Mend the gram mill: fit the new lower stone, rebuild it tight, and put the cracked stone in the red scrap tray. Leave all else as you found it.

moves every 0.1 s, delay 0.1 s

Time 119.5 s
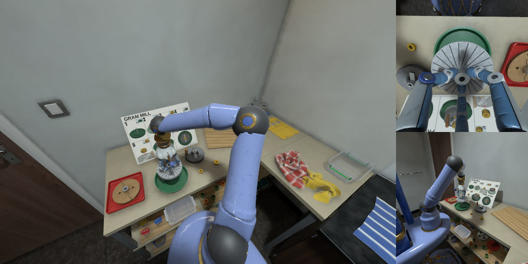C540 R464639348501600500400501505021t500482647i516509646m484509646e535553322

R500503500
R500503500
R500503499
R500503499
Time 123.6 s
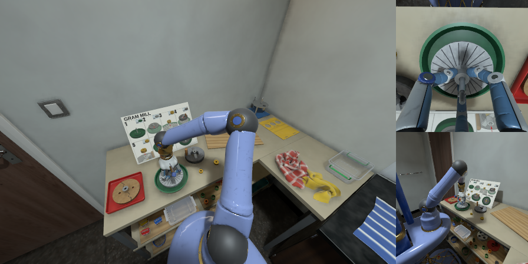C540 R464657348501600500400501505021t500482646i516509646m484509646e532559329

R500502500t501522488i476482483
Rt501522488
Rt501522488
Rt501522488m520487488
Rt501517491i481486488m516490491
R500501500t500506498i493495497m506496498
R500499500t500499500i501500500m499500500
Rt500499500i501501500m499501500
Rt500499499i501501499m499501499
Rt500498499i501501499m498501499
Rt500495500i505502500m495503500
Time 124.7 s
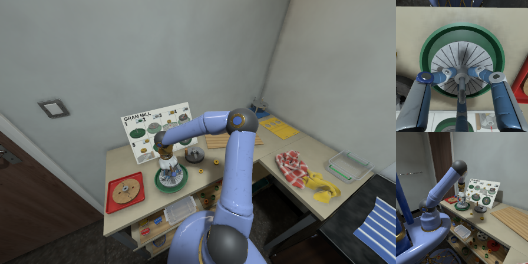C540 R464657348500600500400500505026t500479646i518511646m482510646e533559329

Rt500494500i505503500
hold
Rt500498500i502501500
Rm499501500
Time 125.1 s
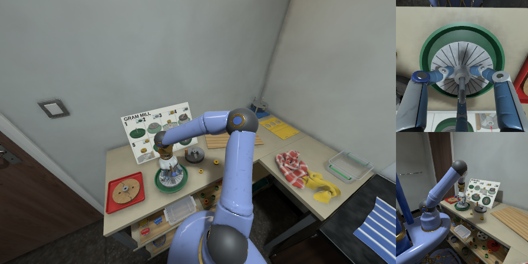C540 R464657348500600500400500505038t500473646i523513646m477513646e533559329

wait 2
R501491500t500502500i498499500m502499500
R501482500t500508497i489494496m511494496
R500474500t500503499i497498499m503498499
R501470501t500509497i488494495m512494495
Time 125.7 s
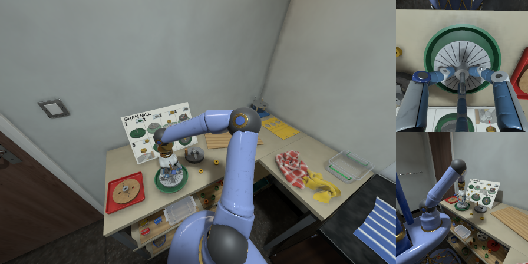C540 R465652348500600500400500505027t500477645i518510644m482510645e533558327

R505465501t500496502i505503502m495503502
R511465502
R522477505
R533491508
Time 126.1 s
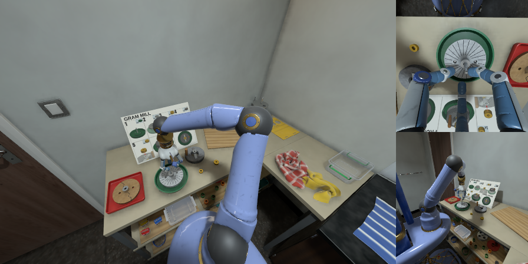C540 R468638349500600500400500505031t500475646i520512645m480512646e537553321

R540500511
R542503512
R541505512
R540505511
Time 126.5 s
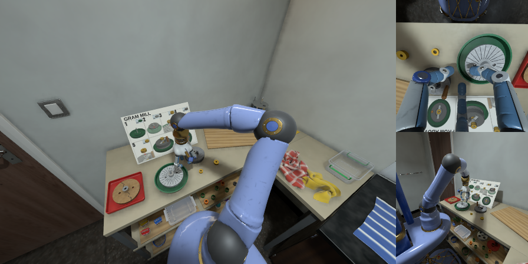C540 R485638354500600500400500505035t500474647i522513646m478513646e549553315

R539509511500501500500
R536515510
R529524508
R521531505
